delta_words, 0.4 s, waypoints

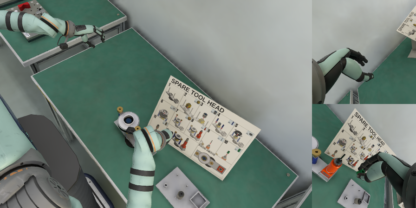R 103 845 386, 0 100 0, 76 0 65, 6, tips 13 29 104, 20 47 106, 6 48 106. L -174 758 797, 43 90 11, -79 43 -44, 34, tips 13 -16 105, 20 -62 106, 5 -62 105. Base. Camera 1080, 8 83 55, 100 -10 0

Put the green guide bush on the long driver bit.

R left 37 up 36 away 50 tipaway 0 close 6t501507498i499497499m500497498 L left 1 close 1t500500500 B500500500
